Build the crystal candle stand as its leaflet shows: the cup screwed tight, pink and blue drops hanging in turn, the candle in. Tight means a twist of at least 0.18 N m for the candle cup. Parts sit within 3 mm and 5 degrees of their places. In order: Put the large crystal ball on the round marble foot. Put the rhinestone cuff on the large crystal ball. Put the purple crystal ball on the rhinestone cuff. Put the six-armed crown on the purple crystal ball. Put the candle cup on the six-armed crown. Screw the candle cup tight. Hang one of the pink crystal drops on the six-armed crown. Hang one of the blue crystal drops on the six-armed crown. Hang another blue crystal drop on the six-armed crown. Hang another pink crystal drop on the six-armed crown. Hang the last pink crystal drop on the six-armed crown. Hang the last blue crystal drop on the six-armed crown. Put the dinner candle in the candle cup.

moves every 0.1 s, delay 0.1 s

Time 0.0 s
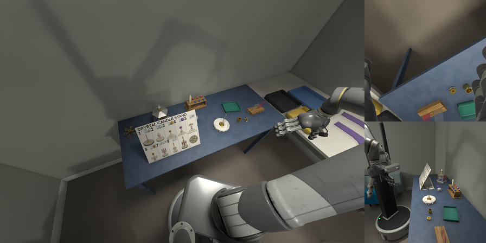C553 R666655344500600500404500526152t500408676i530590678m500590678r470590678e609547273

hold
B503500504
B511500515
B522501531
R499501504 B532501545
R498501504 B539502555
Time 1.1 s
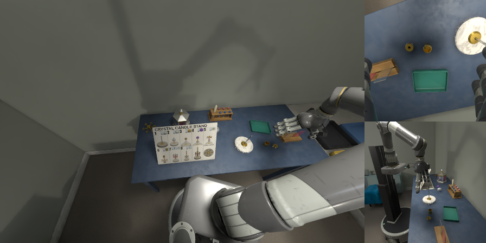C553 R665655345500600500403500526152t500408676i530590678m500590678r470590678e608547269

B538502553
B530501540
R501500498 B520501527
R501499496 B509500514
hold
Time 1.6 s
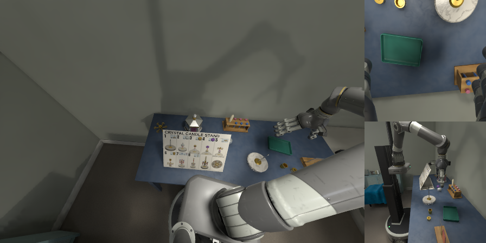C553 R665655344500600500403500526152t500408676i530590678m500590678r470590678e609547272

R501499497
hold
hold
hold
hold
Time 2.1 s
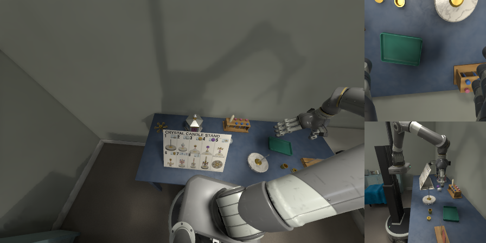C553 R666655344500600500404500526152t500408676i530590678m500590678r470590678e609547273

hold
hold
Ri500501499r500501499
Ri500509496r500509496
Ri500517491r500517491
Ri500524487r500524487
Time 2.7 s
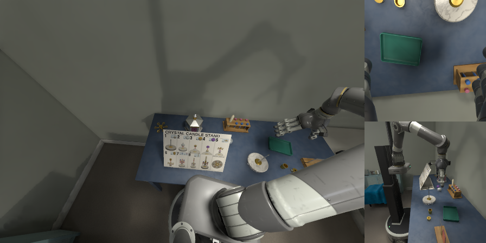C553 R666655344500600500404500526152t500408676i530592677m500590678r470592677e609547273

Ri500519488r500519488
Ri500516489r500516489
Ri500512490r500512490
Ri500508493r500508493
Ri500505496r500505496
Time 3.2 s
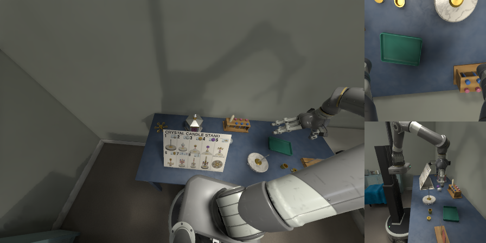C553 R666655344500600500404500526152t500407676i530619661m500590678r470619661e609547273

R497502501500503500500t500507500m500494500
R488506503500509500500t500512500m500488500
R479511506500518500500t500511500m500489500
R472515509500528500500t500510499m500490499
R470517510500534500500t500508499m500490499
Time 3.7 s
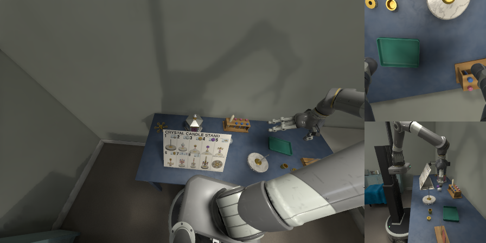C553 R661658346500600500409500541139t500417676i530625657m500579679r470625657e607546275

R472516510500536500500t500507500m500489500
R475514509500537500500t500506500m500488500
R477513507500537500500t500507500m500487500
R479512506500536500500t500507500m500488500
R480512506500536500500t500508500m500488500
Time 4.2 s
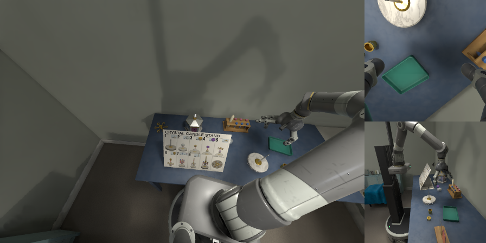C553 R646666351500600500456500590113t500427676i530625657m500563678r470625657e600543282

R479512506500537500500t500508499m500488500
R479512506500537500500t500509500m500488500
R479512505500536500500t500509500m500495500
R479512505500536500500t500510500m500496500e490498510
R480511505501537500500t500510500m500498500
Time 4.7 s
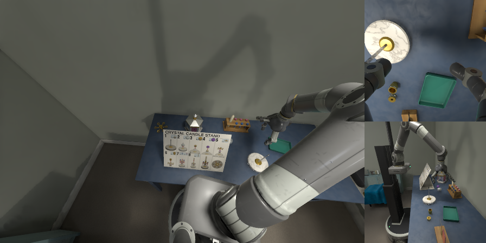C553 R635673354500600499526500597085t500438676i530625657m500547678r470625657e593542290

R481510505501537500500t500510500
R480510505500536500500t500510500
R480510506500536500500t500504500i500499501m500491499r500499501
R481511506500537500500i500501500m500499500r500501500
R482511506500537500500t500504499i500500501m500494499r500499501
